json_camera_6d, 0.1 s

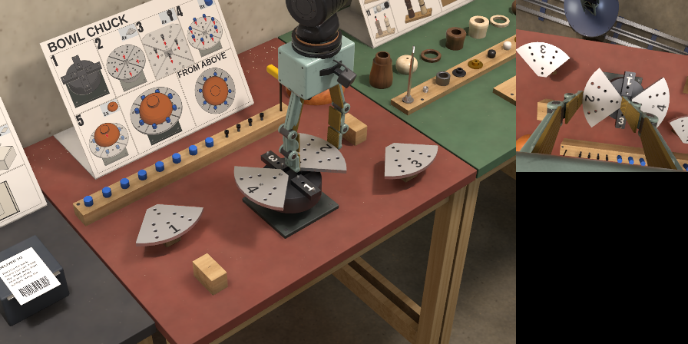R 110 -47 1695, 2 76 65, -79 42 -45, 95. Camera 1192, -3 -76 -65
{"arm": {"position": [0.110, -0.047, 1.695], "rotation": [0.613, 0.505, -0.607, -0.789, 0.416, -0.451], "gripper": 0.095}}

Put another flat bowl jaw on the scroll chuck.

{"arm": {"position": [0.111, -0.044, 1.697], "rotation": [0.613, 0.506, -0.606, -0.790, 0.415, -0.451], "gripper": 0.086}}
